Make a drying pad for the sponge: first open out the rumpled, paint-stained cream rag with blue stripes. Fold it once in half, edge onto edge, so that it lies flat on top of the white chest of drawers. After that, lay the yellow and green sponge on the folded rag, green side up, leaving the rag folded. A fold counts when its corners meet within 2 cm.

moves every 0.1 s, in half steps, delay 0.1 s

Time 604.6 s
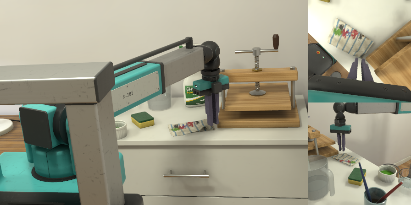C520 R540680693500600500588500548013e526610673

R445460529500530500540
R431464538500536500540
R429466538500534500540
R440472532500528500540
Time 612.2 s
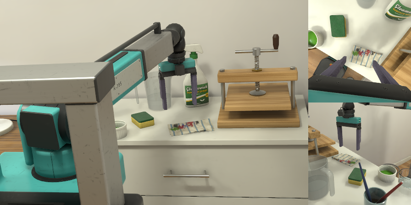C520 R512665703500600500597500525105e501597681

R485502511
R465506522500496500495
R439510536500492500500
R422514548500490500492
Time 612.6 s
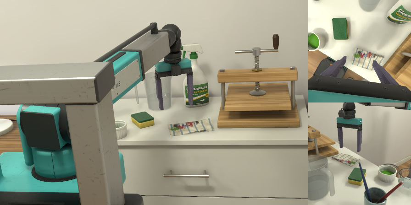C520 R507666706500600500596500526105e498597683

R412516556500488500500
R409516557500486500500
R410514556500488500497
R415514551502488500496
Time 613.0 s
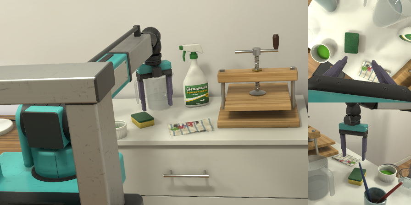C520 R488669718501600500594500535093e482600693

R434510541501490502500
R456508528500494502500
R478504513
R491502504
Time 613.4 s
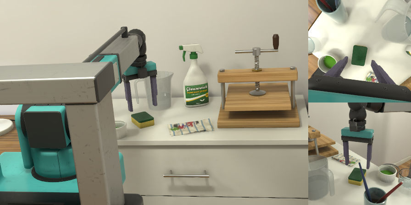C520 R475672726500600500591500540093e470602701

R498500500502500500500
hold
hold
hold
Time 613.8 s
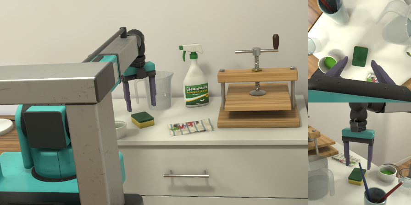C520 R474672726500600500591500541093e469602701

R503516503
R503534505
R503546505
R501548504500502500500
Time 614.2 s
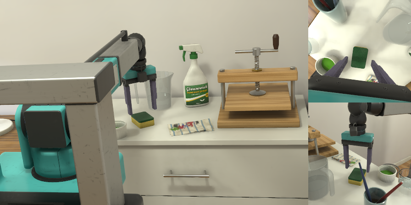C520 R475675726500600500591500540093e469606702

R501544502
R500536500
R500522500
hold
